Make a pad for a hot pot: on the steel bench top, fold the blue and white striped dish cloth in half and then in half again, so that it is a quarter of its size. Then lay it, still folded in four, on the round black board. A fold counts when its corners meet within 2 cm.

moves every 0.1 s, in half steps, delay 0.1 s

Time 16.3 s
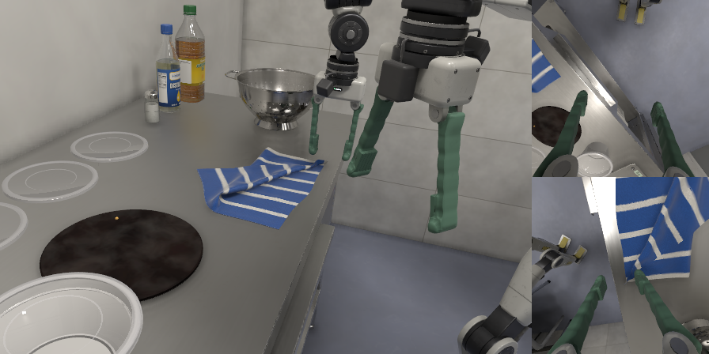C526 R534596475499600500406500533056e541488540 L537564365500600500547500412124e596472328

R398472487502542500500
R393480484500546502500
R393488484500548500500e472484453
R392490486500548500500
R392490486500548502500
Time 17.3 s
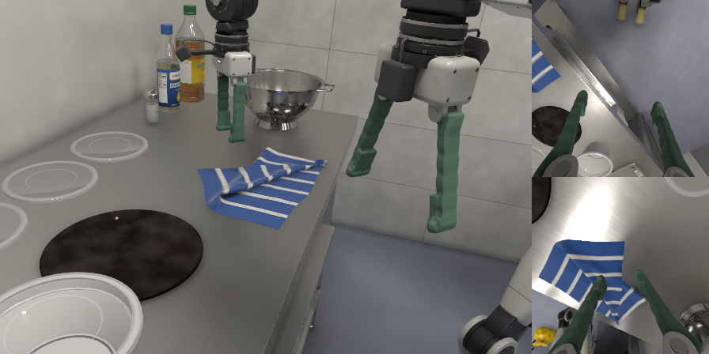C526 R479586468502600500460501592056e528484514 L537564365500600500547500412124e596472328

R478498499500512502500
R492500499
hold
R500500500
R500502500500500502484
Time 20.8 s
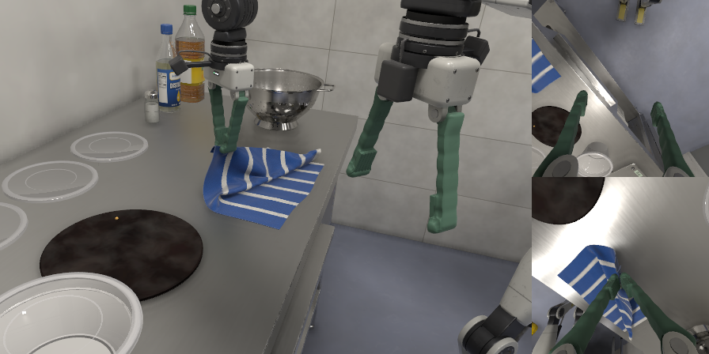C526 R482586447500600500436500577002e524481500 L537564365500600500547500412124e596472328

R533486438500464500500
R536500444500462500500
R539510449500460498500
R539522455500458498500
R536532460498460500500
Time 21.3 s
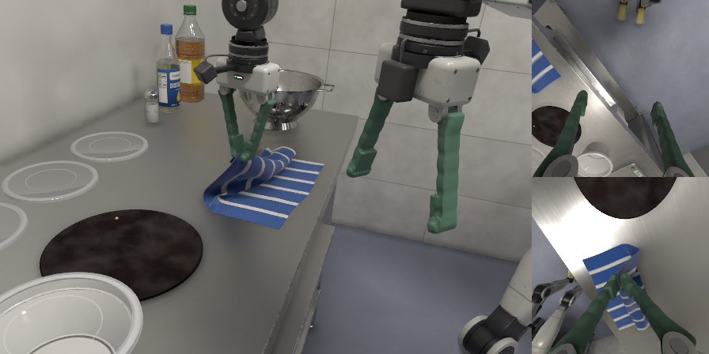C526 R491584432500600500414500550002e524479490 L537564365500600500547500412124e596472328

R532544464498472500500
R529552469500486500500
R520556478500494500500e497526474
R513552486
R507542491
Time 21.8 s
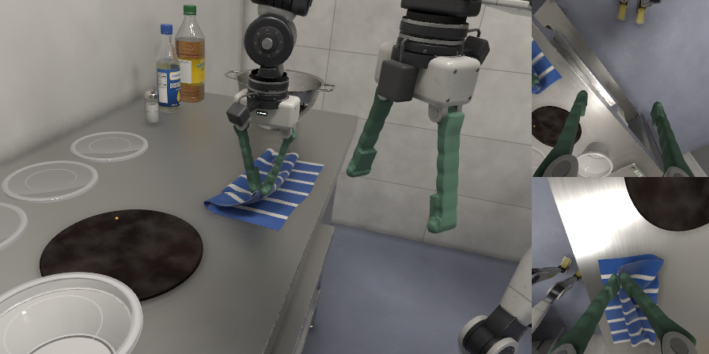C526 R499596423500600501405500530002e523485482 L537564365500600500547500412124e596472328

R504536496
R500520498
hold
hold
hold
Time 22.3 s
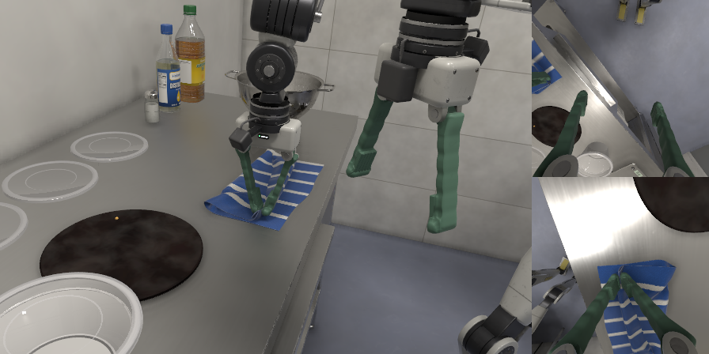C526 R500604422500600500405500530002e522489481 L537564365500600500547500412124e596472328

hold
hold
hold
hold
hold
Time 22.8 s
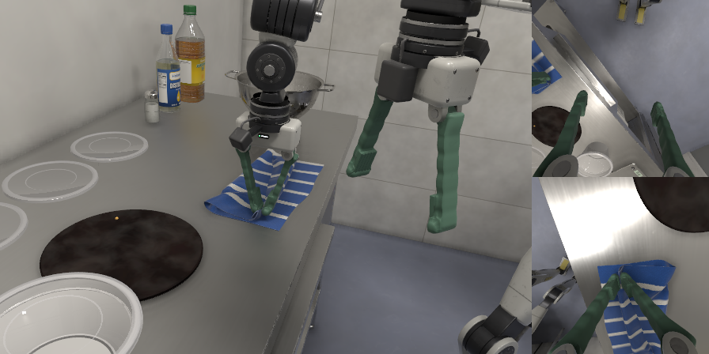C526 R500604422500600500405500530002e522489481 L537564365500600500547500412124e596472328

hold
hold
R502502500500500500540
R504504498500500500540
R509504493500500500540
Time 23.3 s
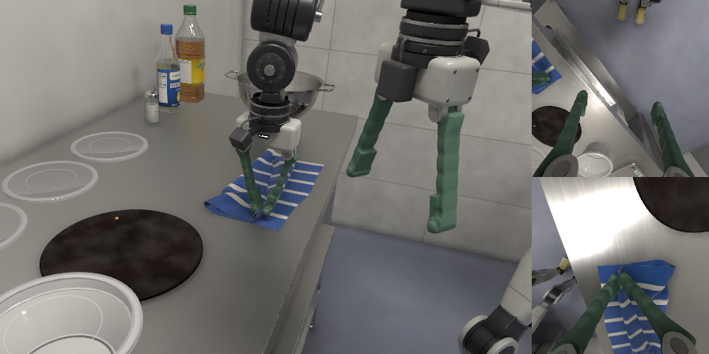C526 R500604422500600500405500530002e522489481 L537564365500600500547500412124e596472328

R517504486500500500540
R528504479500500500539
R535502474
R539500473
R538500480
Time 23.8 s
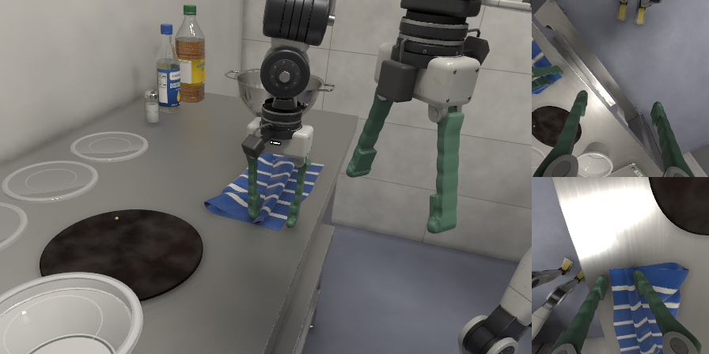C526 R506605417500600500405500530056e522490478 L537564365500600500547500412124e596472328

R533504486
R521506490
R509504495
hold
hold
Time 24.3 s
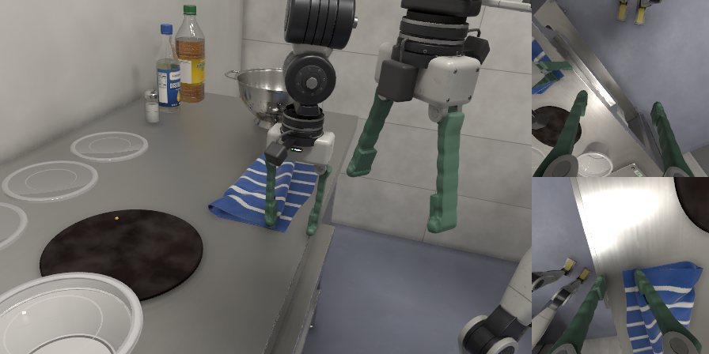C526 R513605413500600500405500530056e523491476 L537564365500600500547500412124e596472328

hold
hold
R500500500
R502484500
R502462504500504500500
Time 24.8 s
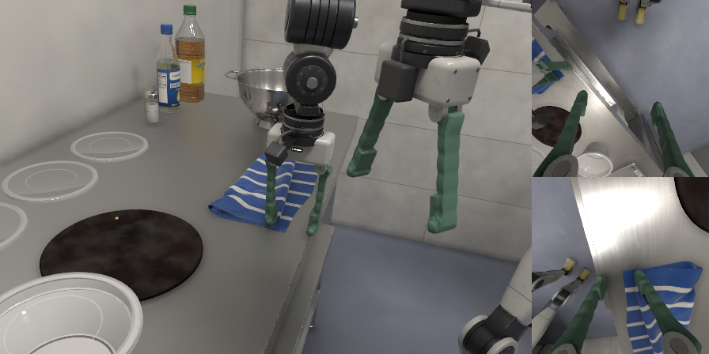C526 R513605413500600500405500530056e523491476 L537564365500600500547500412124e596472328

R496446521500520500500
R490442539498540502500e502462552
R486446554498558502500
R483456562498566504500
R481474561498570504500
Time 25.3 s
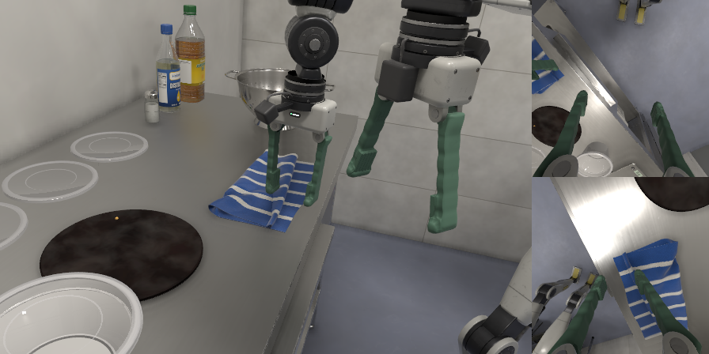C526 R511592421498600499416499554056e523483486 L537564365500600500547500412124e596472328

R483486558498570504500
R486492556498570504500e508500553
R486494554498572504500e509484541
R486492554498572504500e508482537
R486492554498570504500e509494539
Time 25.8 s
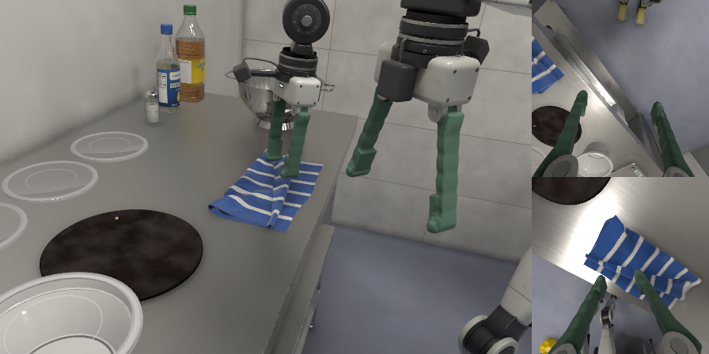C526 R507588436493600500467498595056e525481501 L537564365500600500547500412124e596472328

R484490550496566504500e509498541
R487496546498558502500
R492496535500544502500
R495496523500530502500
R497498510500516502500
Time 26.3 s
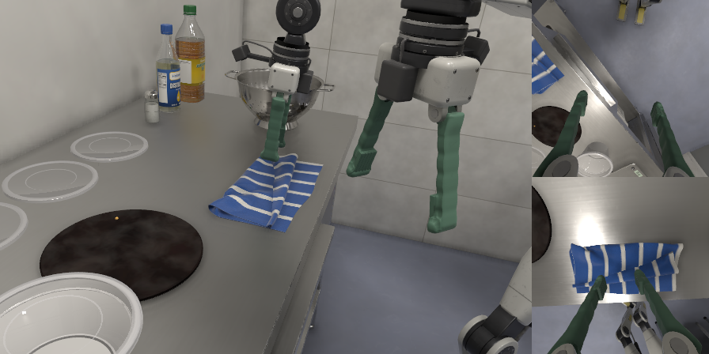C526 R504586449491600503523500597056e527481511 L537564365500600500547500412124e596472328

R498500504
hold
hold
R501502506500512500484
R504504514498526498500
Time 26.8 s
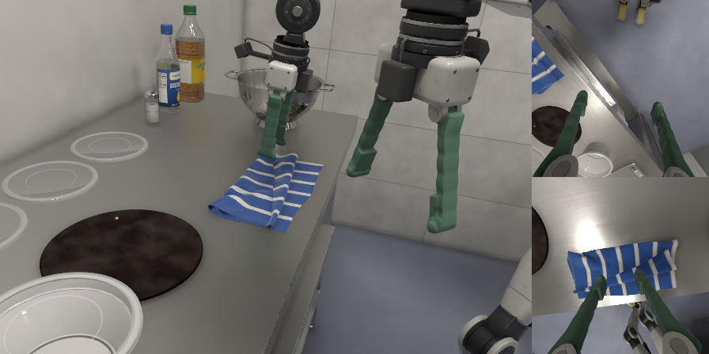C526 R503586451490599503530500595056e528481512 L537564365500600500547500412124e596472328

R505508524496540498500e504502520
R505508530496548498500e506488519
R508508531498554498500e506492517
R507508529498556498500e508506521
R510512531498556498500e507512525
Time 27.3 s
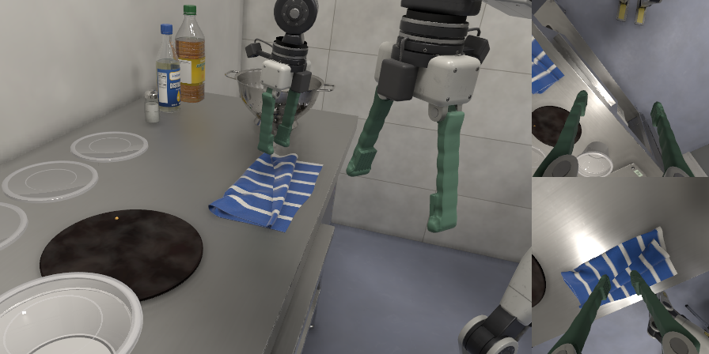C526 R504587457492600504563502578040e529481517 L537564365500600500547500412124e596472328

R508508531496556498500e509510529
R506508532496556498500e509510529
R508510531496554498500e512514531
R510512531496554496500e512514531
R505508530496556498500
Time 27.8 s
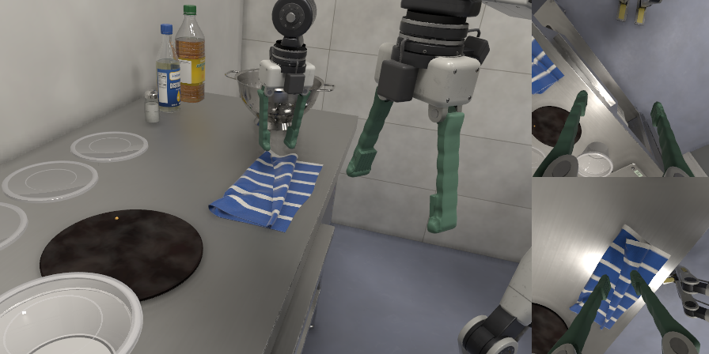C526 R507590465496600504593502536040e532484524 L537564365500600500547500412124e596473328

R506510532498556498500
R507508529496554498500
R507508529496554498500
R507510527498550498500
R504508522498540498500
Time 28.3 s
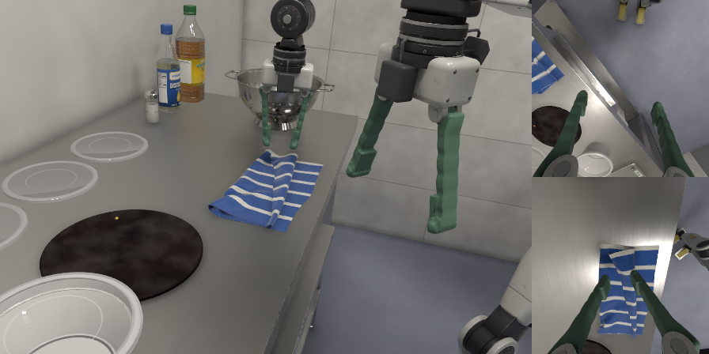C526 R509592473499600501599501484040e536488533 L537564365500600500547500412124e596472328

R502504516498528498500
hold
R500500502500504500500
hold
hold
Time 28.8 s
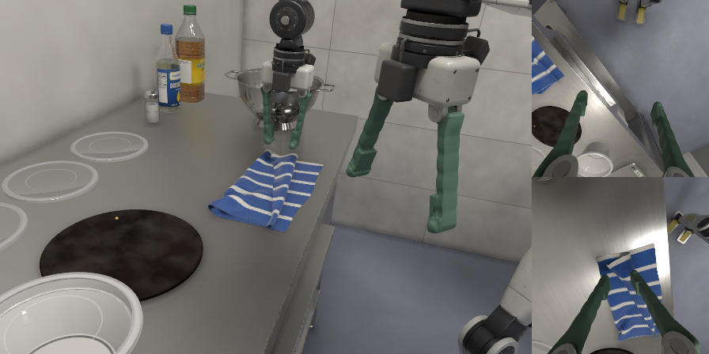C526 R509593477500600500593500463040e539489537 L537564365500600500547500412124e596472328

R509508493500498500540e498498496
R517518486500500502540e493496489
R516524484500500504540e490502485
R512528485500500502540e490510485
R509536491500500500538
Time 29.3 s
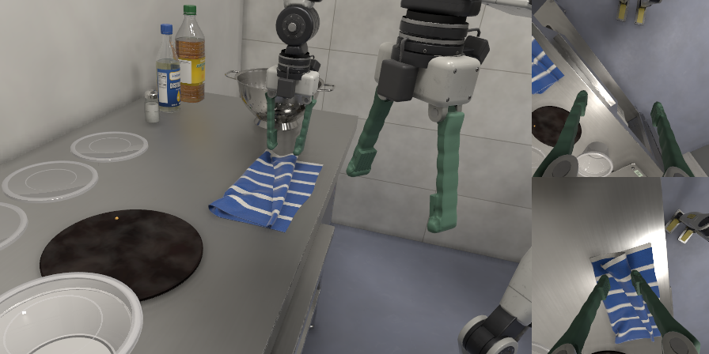C526 R512596474498600500593502463048e538489535 L537564365500600500547500412124e596472328

R504538498
R500534500
R498524500
R500512500
R502504500
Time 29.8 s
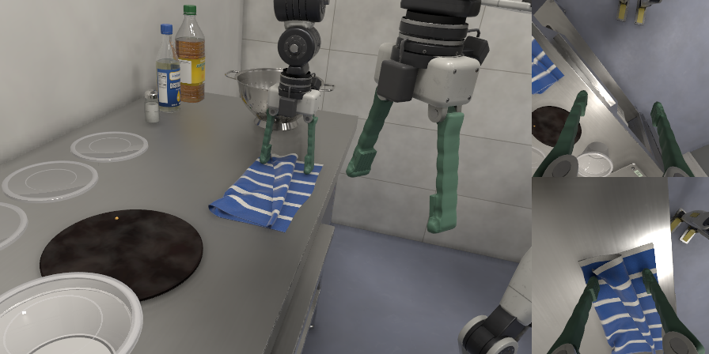C526 R513605473499600500593501463086e536493533 L537564365500600500547500412124e596472328

hold
hold
hold
R491504505500500502522
R481504508
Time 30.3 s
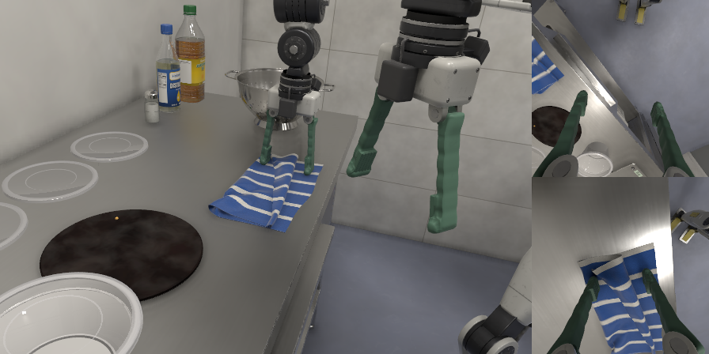C526 R513605473499600500593501463086e536493533 L537564365500600500547500412124e596472328

hold
R492504503
hold
R500502500
hold
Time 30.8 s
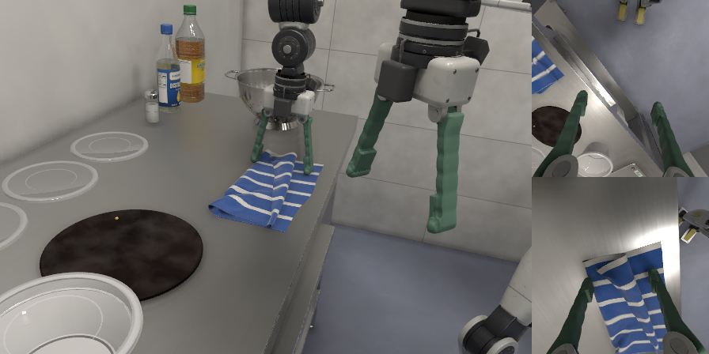C526 R510606474499600500593501463108e536493533 L537564365500600500547500412124e596472328

hold
R500488500500500498490
R502478500500500498490
R506480497500500500478
R513492494
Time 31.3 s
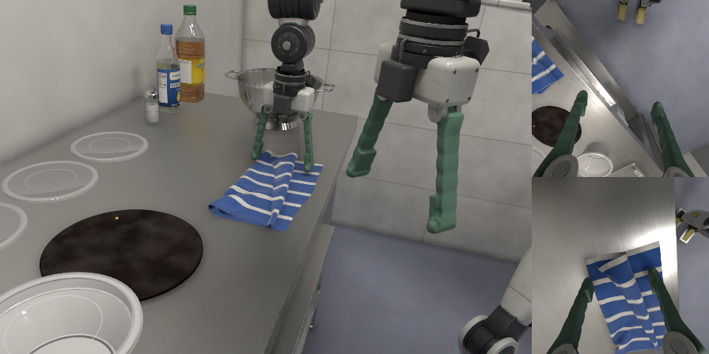C526 R510603474499600500593501463107e536493533 L537564365500600500547500412124e596472328

R510508497
R502520500
R500520500
R500514500
hold
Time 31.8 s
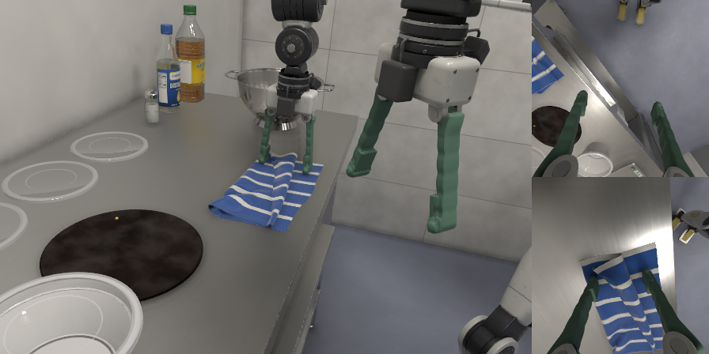C526 R512605473499600500593501463086e536494533 L537564365500600500547500412124e596472328

hold
hold
hold
R491506505500500500520
R483508508
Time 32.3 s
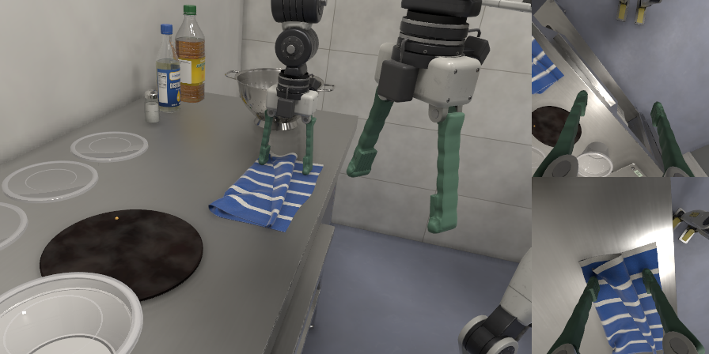C526 R512605473499600500593501463086e536494533 L537564365500600500547500412124e596472328

hold
hold
hold
hold
hold
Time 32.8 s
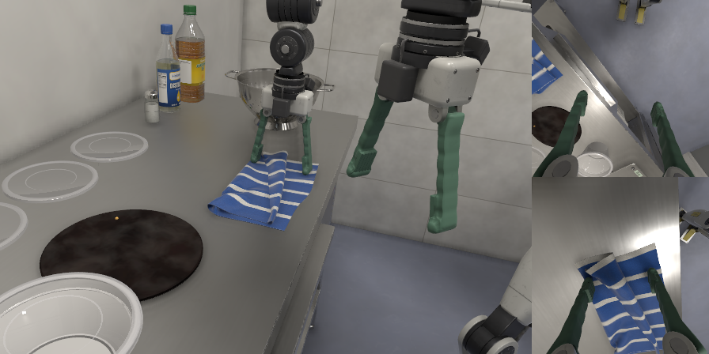C526 R510606474499600500593501463105e536494533 L537564365500600500547500412124e596472328

hold
hold
R500476502
R500452502e505476507
R498460498
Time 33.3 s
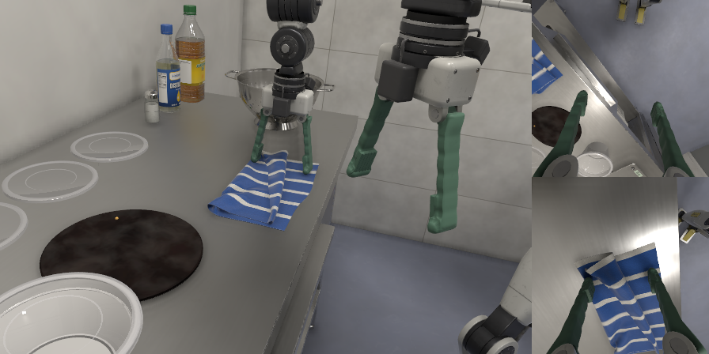C526 R510604475499600500593500463106e536493533 L537564365500600500547500412124e596472328

R502484500
R500498500
hold
hold
hold
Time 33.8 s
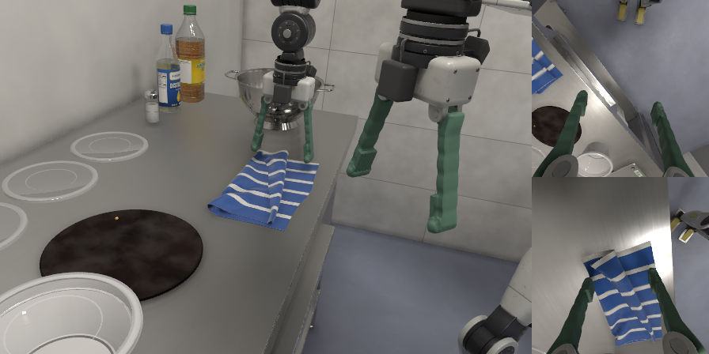C526 R510599474499600500593501463106e537491534 L537564365500600500547500412124e596472328

R487498506500494498460
R473498511500488496460
R465498514500486496460
R464498516500486496500
R465504514500488496460
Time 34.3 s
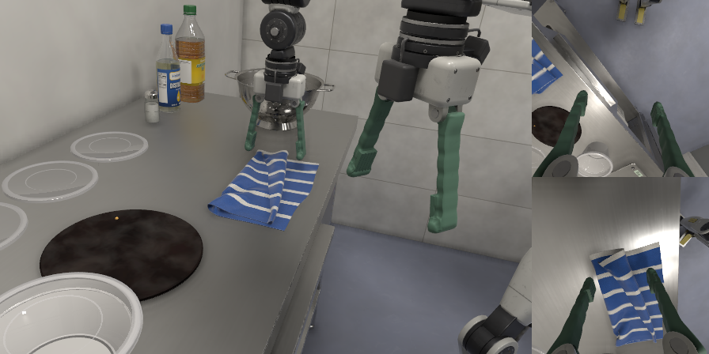C526 R505599476502600499595498470096e536490533 L537564365500600500547500412124e596472328

R471512511500490496460
R483524508500492498460
R494532503500496500460
R500530500500500502473
R500524500
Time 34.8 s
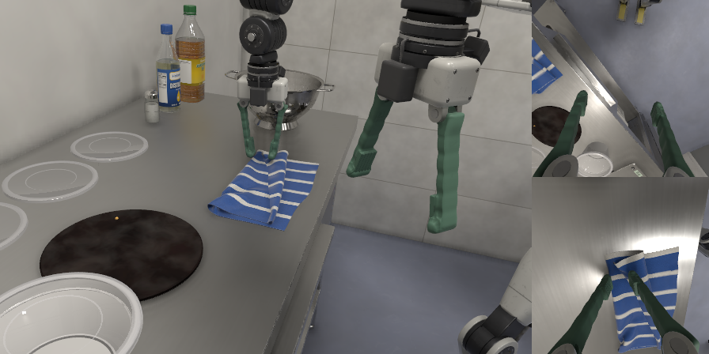C526 R499603479505600499597495478025e535492530 L537564365500600500547500412124e596472328

R500514500
hold
hold
hold
R518502496500500502540
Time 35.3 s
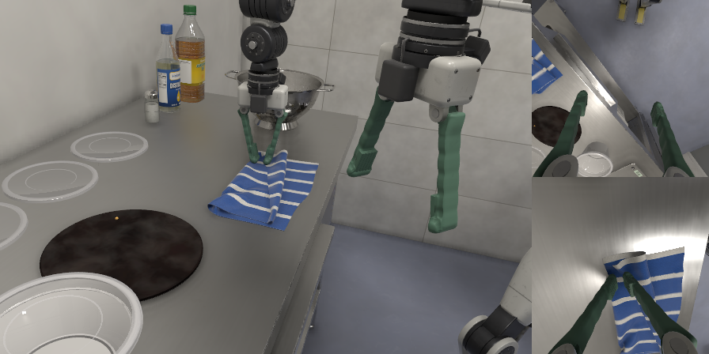C526 R499606479504600499597496477012e535494530 L537564365500600500547500412124e596472328

R533502492501500506540e508492513
R536502494501500506540e508494513
R532502494500500502540
R530506495500500500540
R528508495500500500540
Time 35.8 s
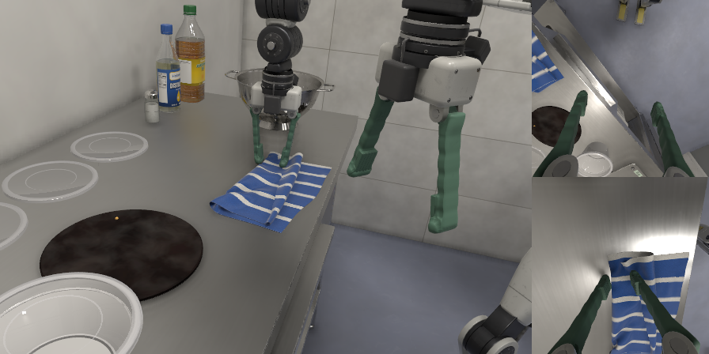C526 R505605477500600500597499477046e536492533 L537564365500600500547500412124e596472328

R528510497500500500540
R528512497500500500540
R520512498500500502532
R512510501
R506506501
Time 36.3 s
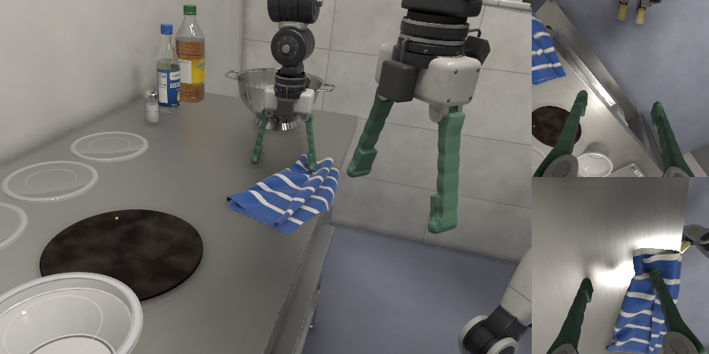C526 R512606476501600499597499478119e537493534 L537564365500600500547500412124e596472328

hold
R502506500502500502500
hold
R500506502
hold
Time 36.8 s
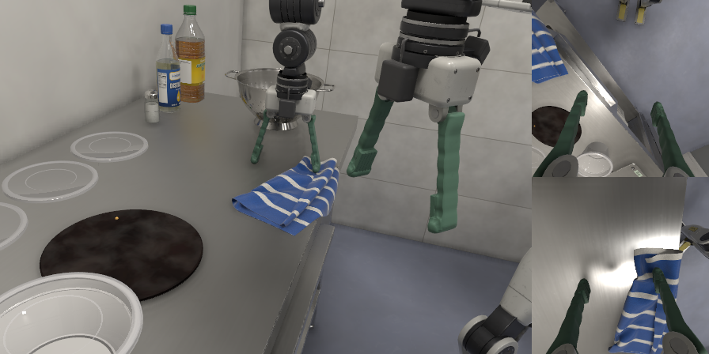C526 R512606476501600500597499478122e537493534 L537564365500600500547500412124e596472328

hold
hold
R489504505500500504500
R475502507501500508500
R461502510
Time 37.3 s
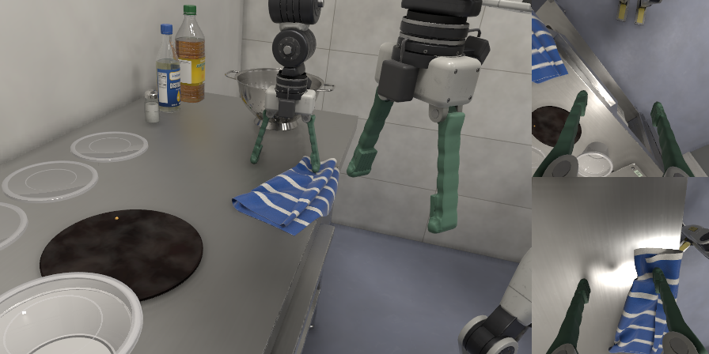C526 R512606476501600500597499478122e537493534 L537564365500600500547500412124e596472328

R453502511
R451504512
R449504512
R449504512
R449504512
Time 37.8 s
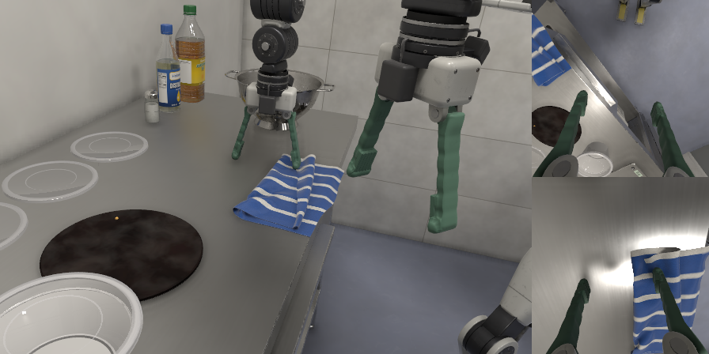C526 R500606479499600500597501478122e536493532 L537564365500600500547500412124e596472328

R451504512e492494485
R451504512
R455504511502500504500
R463504510
R479504506
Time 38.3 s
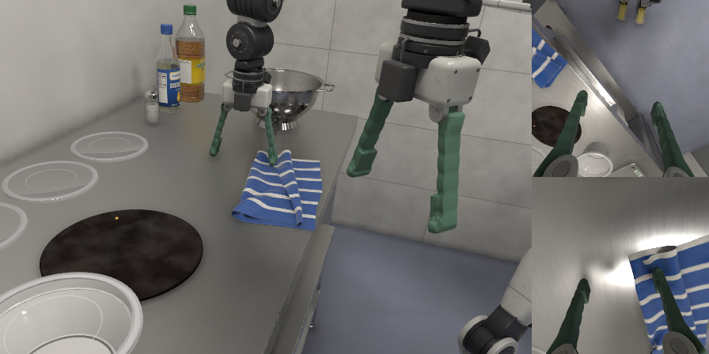C526 R488606481499600500597501478122e533493527 L537564365500600500547500412124e596472328

hold
hold
hold
R504488502500500504460
R510474501500500502460
